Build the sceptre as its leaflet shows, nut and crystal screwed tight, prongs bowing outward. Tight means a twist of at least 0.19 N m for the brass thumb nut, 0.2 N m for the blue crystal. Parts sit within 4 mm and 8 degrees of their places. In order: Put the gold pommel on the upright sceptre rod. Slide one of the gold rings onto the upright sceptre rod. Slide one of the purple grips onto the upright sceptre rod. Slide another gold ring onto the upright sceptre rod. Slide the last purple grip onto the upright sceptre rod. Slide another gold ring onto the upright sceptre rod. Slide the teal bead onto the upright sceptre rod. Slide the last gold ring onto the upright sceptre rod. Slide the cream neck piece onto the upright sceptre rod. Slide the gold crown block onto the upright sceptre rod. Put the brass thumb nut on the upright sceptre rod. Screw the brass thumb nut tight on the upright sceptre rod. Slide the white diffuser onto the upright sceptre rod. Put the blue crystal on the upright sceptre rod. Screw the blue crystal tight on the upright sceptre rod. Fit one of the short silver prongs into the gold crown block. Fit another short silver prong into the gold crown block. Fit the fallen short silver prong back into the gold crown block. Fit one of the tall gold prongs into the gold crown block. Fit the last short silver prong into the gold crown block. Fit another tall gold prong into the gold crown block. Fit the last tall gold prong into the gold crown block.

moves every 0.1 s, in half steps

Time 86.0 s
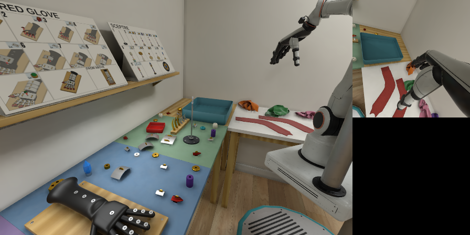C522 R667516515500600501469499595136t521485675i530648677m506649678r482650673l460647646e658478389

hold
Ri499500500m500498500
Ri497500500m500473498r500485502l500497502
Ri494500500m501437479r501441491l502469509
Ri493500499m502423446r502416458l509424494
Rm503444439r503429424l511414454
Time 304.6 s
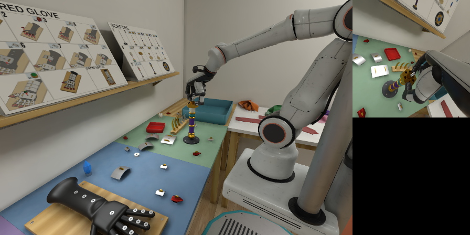C522 R527567469498600503453496588022t527535656i524592656m509564589r486561579l468559573e615482365

hold
Rt500499500
Rt500501500
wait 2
R498498501i499501500
R496494501503504500500
R492490503504508502500i500502500m500499502r500499501l500499501
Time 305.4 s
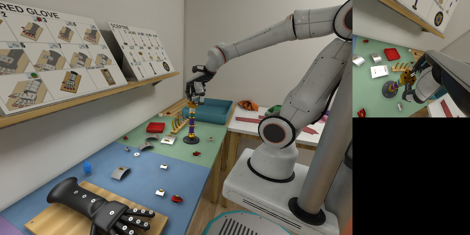C522 R526567469498600504454495589024t527534657i524593656m509564589r486561579l468559573e616482366

Rt499502499m500498505r500497503l501498503
Rt500504498m500499505r500498503
Rt499503498m500499508r500496505l501499505
Rt499502499m500500508r500499507l501500505
R500498500500496500500m500500508l501499503
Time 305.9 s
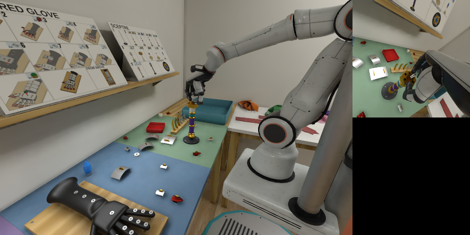C522 R526566469497600505456494590021t526536655i524595656m509562598r486557586l469557578e616482366

R500500500500482500500t499501500m500500506r500499504l501500502
R500500500500468500500t499501500r500500503l500500502
R501500502500464500500m500499502r500500503l500500502
R501498502498464501500m500500501r500500503l500500502
R501498502498464501500m500500501r500500503l501500502
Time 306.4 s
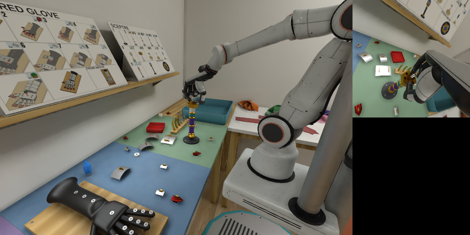C522 R525566469497600504434495575019t524537655i524595656m509562605r486557591l469557582e613481364

R501498502498462501500l501500502
R500500503500462503500
R500500503500460503500l500499501
R500500500498456501500l500499501
R498498501498452501500
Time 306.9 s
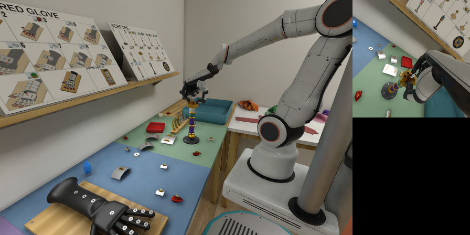C522 R525566469495600503411494545019t524538655i524595656m509562605r486557594l469556584e606479368

R498500501498458501500
R500500503498478501500
hold
hold
R502502499t500502500i500498501
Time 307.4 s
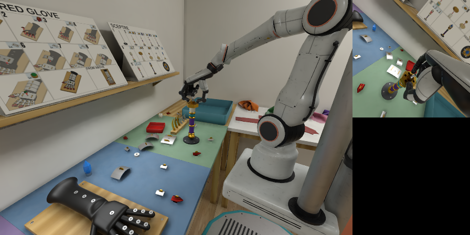C522 R525566470494600502404494527019t524538655i524595656m509562605r486557594l469556584e602478373

R502504499t500505500i500496501
R502504499i500495500
Rt500504500i501494500
R500500500i501494500
Rt500502500i500499500
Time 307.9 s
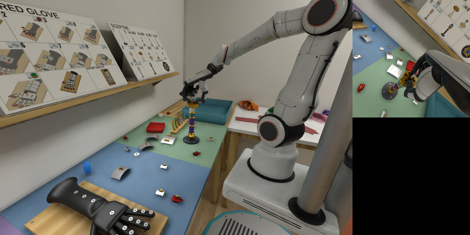C522 R525566470494600502404494527011t524543655i525589657m509562605r486557594l469556584e602478374

Rt500502500
Rt500503500
Rt500504499
Rt500504500
Rt500501499i500496498
Rt501507496i502490495m500500497r500501497l501500498
Rt502514493i503484492m500499495r500500496l501501496
Rt502516493i503483492r500500496
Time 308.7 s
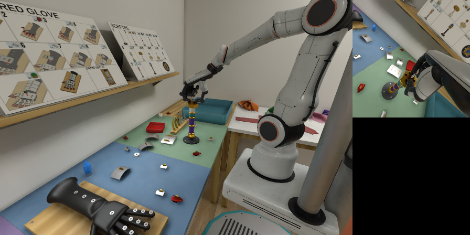C522 R525567470494600502404494527006t525547654i525588656m509562602r486557591l470556582e602478374

Rm500500495r500500496l501501496
Rm500500495r500500496l501501497
Rr500500496l501501497
Rm500500496r500501496l500501497
Rm500500496r499501496l500501497
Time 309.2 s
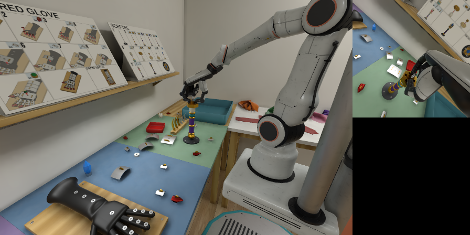C522 R525567470494600502404494528005t525548654i525588656m509561596r486557585l470558577e602478374

R502498499500504500500
R502498499500524500500m500501496r499501497l500501497
R503500498500542500500
R503500498500548500500
R503498498501546502500m500502498r500502498
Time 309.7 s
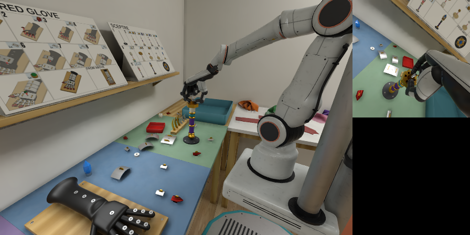C522 R525567470495600502414495551005t522548654i525587656m509563590r486558581l469559573e606479368

R503498498503542500500
R503498498503540500500
R504498499502538499500
R504498499502538499500
R503498498500538500500t508515493r500501499
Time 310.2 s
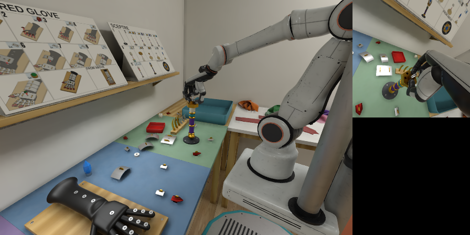C522 R525567469496600504438495579005t519549654i525587656m509564589r486560580l469559573e613481365

R503498498501538502500
R504498499503532500500
hold
hold
hold
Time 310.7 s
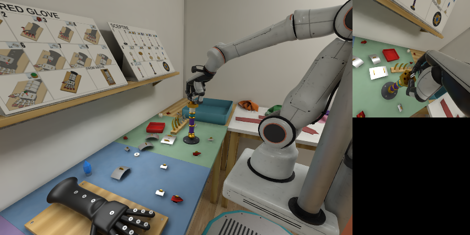C522 R526567470497600505456494589005t521549654i525586655m509564589r486561579l469559573e616481366

R498500497500522500500
R498500497500540500500
R496500495502548499500
R496500495502552499500t509516492i502487494
R495498496502556499500
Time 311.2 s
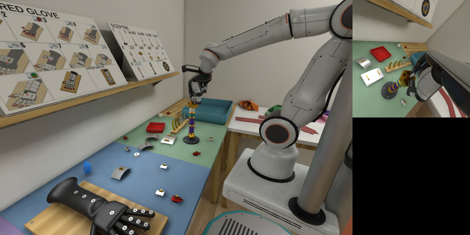C522 R526567469498600505488495599005t519549654i525586655m509564589r486561579l469559573e615480372

R495498496502554499500
R493500498500554497500
R492500499500554497500t511515492i502487495
R490500500500538497500t507514493i503486494
R490500503499516498500
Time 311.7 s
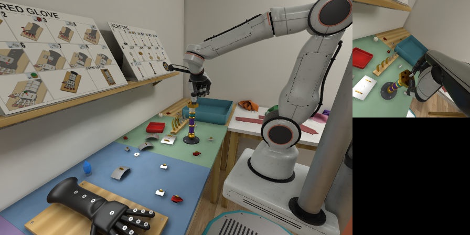C522 R527567468501600506533495594003t519550653i526584655m509564589r486561579l469559573e606477381

R490500503499504498500
hold
R498500501500500500500
hold
hold
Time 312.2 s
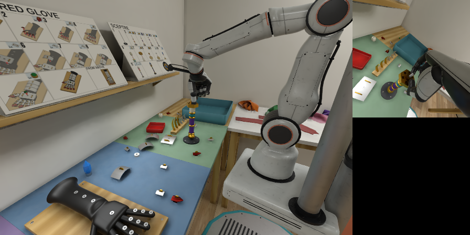C522 R527567468500600505535495594003t519550654i527584655m509564589r486561579l469559573e605477381

hold
hold
R500500500
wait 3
R500500500
hold
Rt506517492i502485493
hold
Rt504512495i501489496
Rt501503499i500497499
Rt500499500i500501500
Rt500498500i500502500
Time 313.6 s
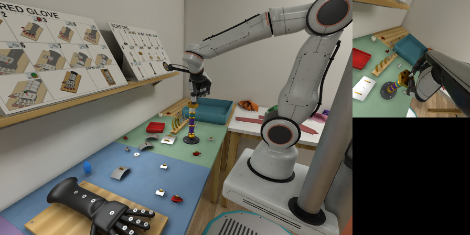C522 R527566468501600505535495594003t520549654i526584655m509564589r486561579l469559573e606477381

Rt500497500i500502500
Rt500497500i500502500
Rt501493500i499507500m500499503r500499502l500499502
Rt502491501i498511501m500498509r500499505
Rt503493501i498508501m500497510r500498505l501497507
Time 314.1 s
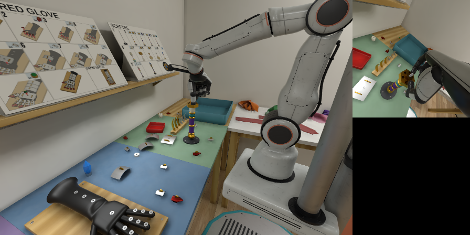C522 R527567468501600505535495594012t520544654i526590655m509564590r486560581l469558574e605477381

Ri499503501m500498510r500498509l501498505
Rt502499500m500500508
Rr499500505l500500502
Rm500501503r500500503l500500502
Rr500500503l500500502
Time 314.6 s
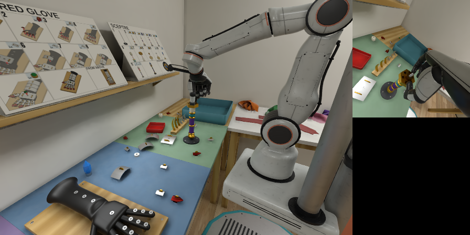C522 R527567468501600505535495594019t524538655i524595656m509562605r486558591l469556581e605477381

R500498500m500500501l501500502
R494496502r500500502l501500502
R488494504l501500502
Rl500500502
Rl500499502
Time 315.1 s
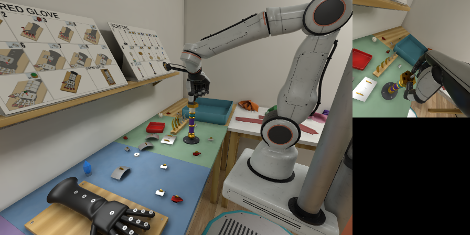C522 R526566469501600505535495594019t524538655i524595656m509562605r486558594l469556584e604477382

hold
hold
R501498502500462500500
R501498502500428500500
R506498501500424500500
R503498500501432502500
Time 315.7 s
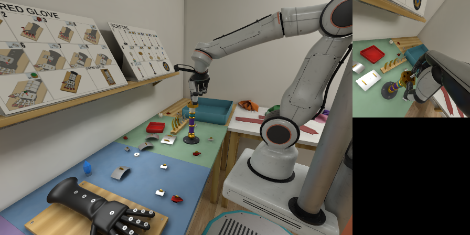C522 R526566469500600504495496600019t524538655i524595656m509562605r486557594l469555585e613479374

R500498500501440502500
R501498502501450504500
R501498502501458504500
R501496502502462503500
R501498502501464502500
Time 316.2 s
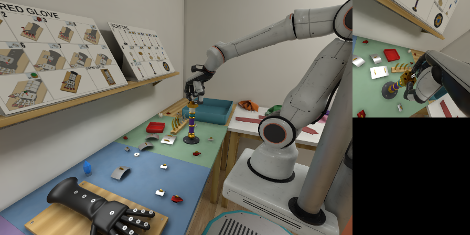C522 R525566469498600505451495587019t524538655i524595656m509562605r486557594l469555585e615482366

R501498502500464503500
R500498503500464503500
R500498503500464503500
R501500502498464501500
R501498502498464501500
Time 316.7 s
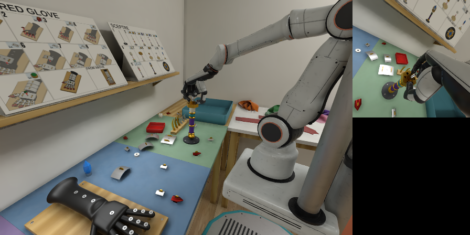C522 R525566469496600504424495565019t524538655i524595657m509562605r486557594l469555585e610481365

R498498501498458501500
R498500501500454503500
R500500503500452503500
R500498503498460501500
R498498501498478501500
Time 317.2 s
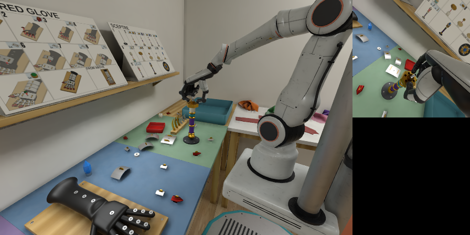C522 R525566470494600503405494530019t524538655i524595657m509562605r486557594l469555585e603478372

hold
hold
hold
R500504500t501504500i500495500
R500506500t501505500
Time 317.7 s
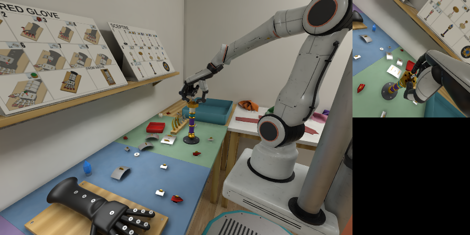C522 R525566470494600502404494527016t524540655i524593657m509562605r486557594l469555585e602478373

Ri501495500
Ri501495500
Rt500501500i501495500
Rt500502500i500498500
R503500500t500503500i500500499
Rt500504500
Rt500504500
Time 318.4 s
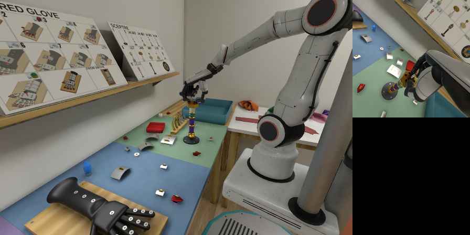C522 R525566470494600502404494527008t525546655i525590657m509562605r486557594l469555585e602478374

Rt500501499i500497499
Rt500507496i501490496m500500497r500500497l501501497
Rt501513493i502484493m500499495r500500496l501501496
Rt502516493i503483492r500500496
Rt502516493i503483492m500500495r500500496l501501496
R502498499m500500495r500500496
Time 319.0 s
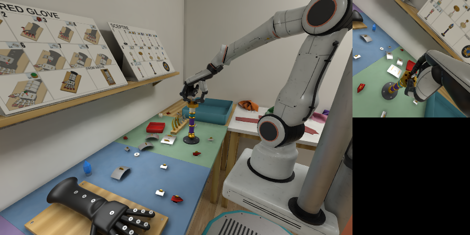C522 R525567470494600502404494527005t525548654i525588656m509561599r486557589l470557579e602478374

Rr500500496l501501497
Rm500500496r500501496l500501497
Rm500500496r500501496l500501497
hold
R502498499498504501500m500501496r499501496l500501497
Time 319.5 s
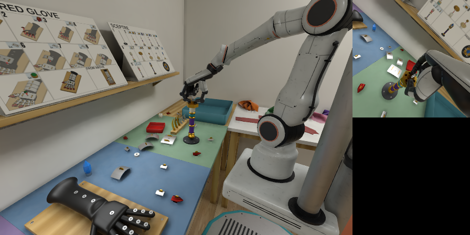C522 R525567470494600502404494528005t525548654i525588656m509561593r486558583l470558575e602478374

R502498499498524501500
R503500498500544500500
R503498498502548499500m500502498r500502498l500501499
R503498498502544499500
R503498498501542502500
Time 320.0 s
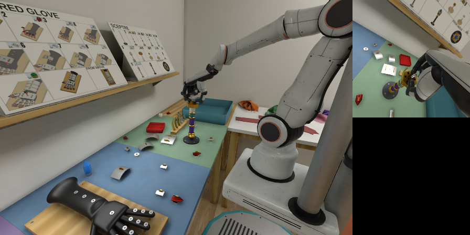C522 R525567469496600502421495561006t521548654i525587656m509564589r486560580l469560572e608480367

R503498498501540502500
R503498498503538500500
R504498499502538499500
R504498499502538499500
R503498498502538499500t509515493
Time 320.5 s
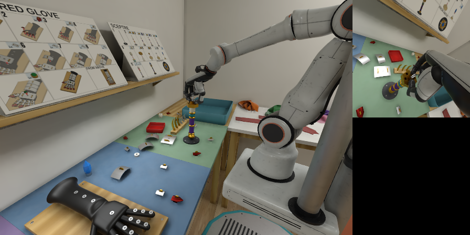C522 R525567469497600504446495584005t518549654i525587656m509564589r486560580l469560572e614481365

R504498499503532500500
hold
R502498499500506500500
hold
hold
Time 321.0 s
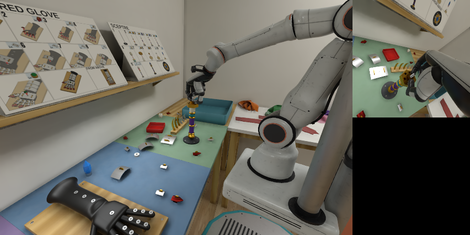C522 R526567470497600504456495590005t521548654i525586656m509564589r486560580l469560572e615481366

R496500495501520502500
R496500495501540502500
R496500495502548499500
R496498495502548499500
R495498496502548499500t510515493i502486494
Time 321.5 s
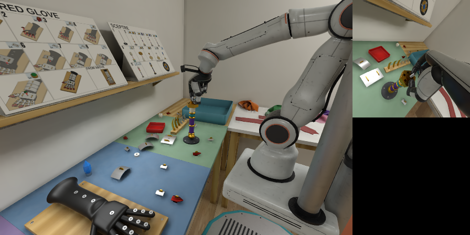C522 R526567469498600505490495599005t519549654i525586655m509564589r486560580l469560572e615480371

R495500496502548499500
R495500496502546499500
R493500498500546497500
R489500498500546497500t507515493i503486493
R490500500499544498500
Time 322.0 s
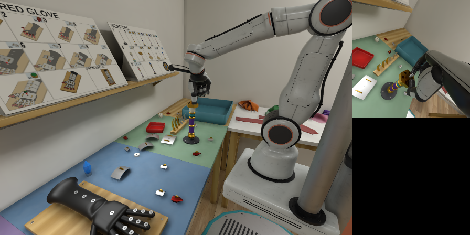C522 R527567468500600505533495594003t518550654i526584655m509564589r486560580l469560572e607478380

R490500500499528498500
hold
hold
R500500500500500500500
hold
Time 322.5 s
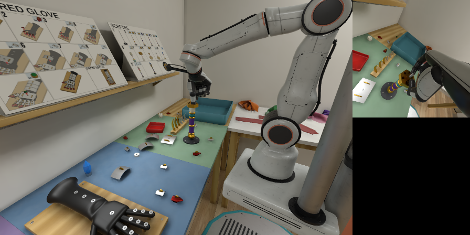C522 R527567468501600505540495591003t519550654i526584655m509564589r486560580l469560572e603477383

hold
R496500501
R500500500500500500500
hold
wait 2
R500500500500500500500
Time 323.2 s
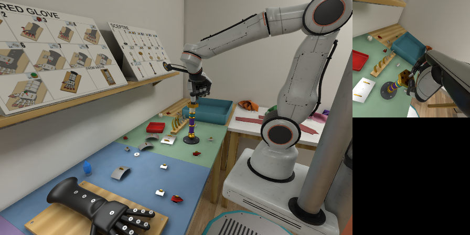C522 R528567468501600505540496591003t519550654i526583655m509564589r486560580l469560572e604477382

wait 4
Rt504508496i501493497
Rt500501500i500499500
Rt500499500i500501500
Rt500498500i500502500
Rt501497500i500502500
Rt501497500i500502500
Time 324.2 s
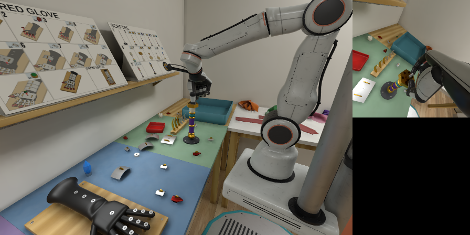C522 R527567468501600505540496591006t520547654i526586655m509564589r486560580l469560572e604477382

Rt501491501i498509501m500499505r500498503l500499502
Rt502491501i498510501m500499508r500497509l501497507
Rt502493500i498507501m500499508r500499507l500498505
Rt502497500m500500509r500499504l501498507
Rt502499500m500499508r500500503l500500504
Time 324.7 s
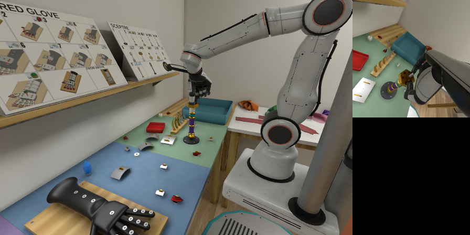C522 R527567468501600505540496591020t523538654i524595656m509563600r486558587l469557580e604477382

Rm500499507l500500502
Rr500500503l500500502
Rr500500503
R498498501r500500503
R492494503r500500503l501499501
R490494503500502497500l501499501
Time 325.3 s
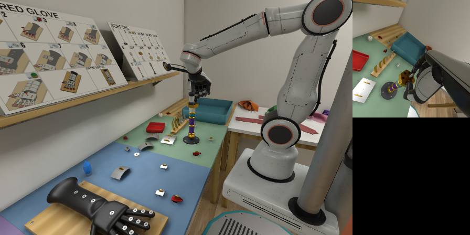C522 R527566468501600505540496591020t524537655i524595656m509562605r486558593l469556583e603477383

Rl501499501
hold
hold
R501498502500462500500
R501500502500424500500
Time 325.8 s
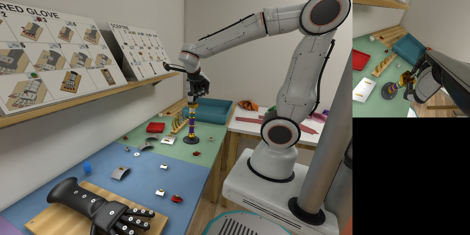C522 R525566469502600505531495595020t524537655i524595656m509562605r486557594l470555584e605477382

R504498502500418503500
R503498500500426503500
R501496502501434504500
R501496502502448503500
R501496502502458503500
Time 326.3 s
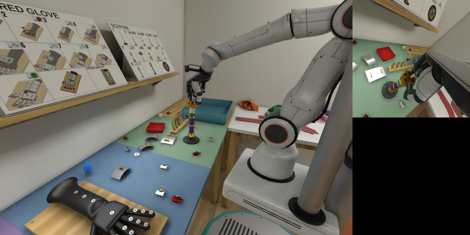C522 R526566469499600504466496594020t524537655i524595656m509562605r486557594l470555584e616481369

R501498502501462504500
R501498502500464503500
R501498502501464502500
R501498502501462502500
R502498503500462503500
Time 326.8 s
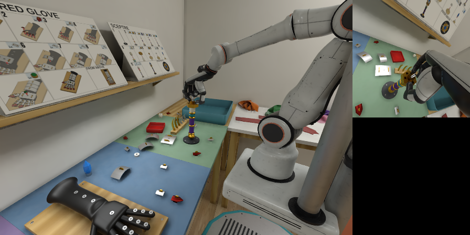C522 R525566469497600504435495576020t524537655i524595656m509562605r486557594l470555584e613481364

R501498504500464503500
R500498503500464503500
R498500501498460501500
R498500501498456501500
R500500503498454501500
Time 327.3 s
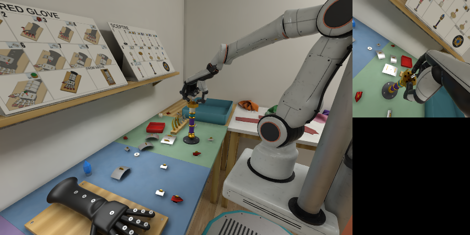C522 R525566469495600503412494547020t524537655i524595656m509562605r486557594l470555584e606479368

R500498503498456501500
R500498503500472503500
hold
hold
R502500499497500500500
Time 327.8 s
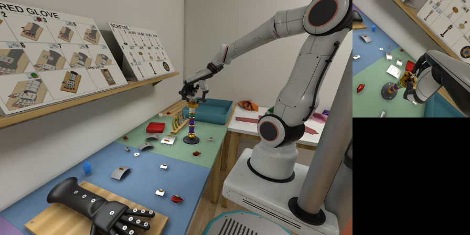C522 R525566470494600503404493528020t524537655i524595656m509562605r486557594l470555584e602478373

hold
hold
R500502500t500503500i500498501
R500504500t500505500i500496501
Ri501495500
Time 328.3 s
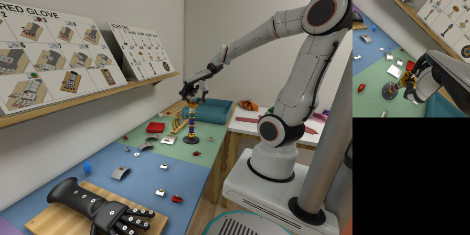C522 R525566470494600502404494528016t524540655i524594657m509562605r486557594l470555584e602478374

R502502499i501494500
Rt501502500i501494500
Ri500499500
Rt501502500i500501499
Rt500503500
Rt500504500
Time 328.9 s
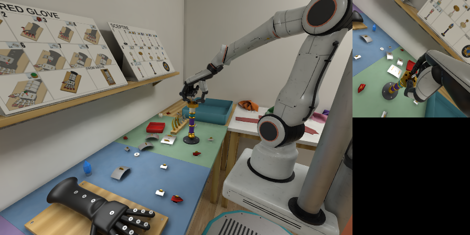C522 R525567469494600502404494528010t525545655i525591656m509562605r486557594l470555584e602478374

hold
Rt500503500
Rt500501499i500496499
Rt500507496i501491496m500500496r500500496l500501497
Rt501511494i502488494m500499495l501501496
Rr500500496
Rt501511495i502488495m500500495r500500496l501501496
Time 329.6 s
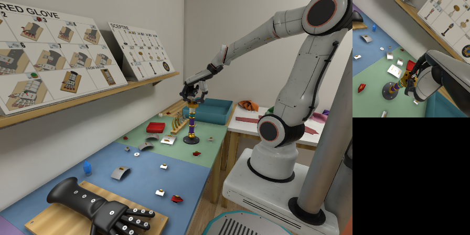C522 R525567469494600502404494528005t525548654i525589655m509561601r486557590l470556581e602478374

Rt501512495m500500495r499500496
Rr499500496l500501497
Ri502488495m500500496r500501496l500501497
R501498502500504500500i502487495m500500496r500501496l500501497
R501498502500522500500t501513494m500500496r500501496l500501497
